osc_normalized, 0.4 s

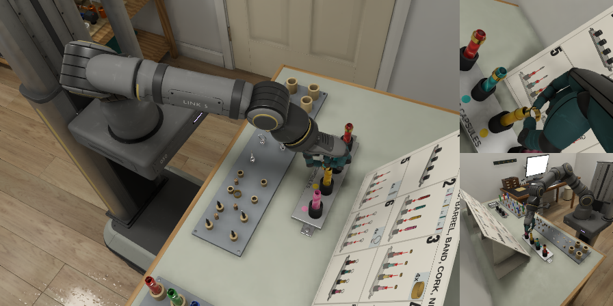R 585 21 954, -1 0 -100, 91 41 -1, 7, tips 14 24 91, 15 50 92, 5 36 57. Base. Camera 731 -416 1636, -39 45 -80, 84 53 -12

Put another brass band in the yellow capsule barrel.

[0.010, 0.014, -0.014, 0.001, -0.002, -0.004, 1.00, 0.000, 0.000, 0.000, 0.000, 0.000, 0.000, 0.000, 0.000, 0.000, 0.000, 0.000, 0.000]
